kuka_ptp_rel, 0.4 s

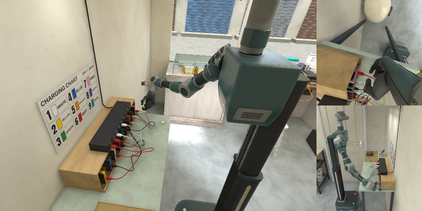R joints 25 33 27 41 58 -101 74, 498 -410 66, 38 92 -10, -15 -5 -99, 7, tips 17 31 106, 18 63 108, 7 44 74, -10 40 63, -21 39 57. Torso joints 873. Base. Camera 286 590 731, 8 -84 -54, -99 -12 3

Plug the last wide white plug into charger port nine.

PTP_REL {A1 0.15, A2 0.01, A3 0.11, A4 -0.21, A5 -0.19, A6 -0.04, A7 -0.12}
SET_ring({ring_x 0.0, ring_y 0.0, ring_z 2.7})
SET_little({little_x -0.1, little_y -0.1, little_z 2.1})
SET_torso({t1 31.0})
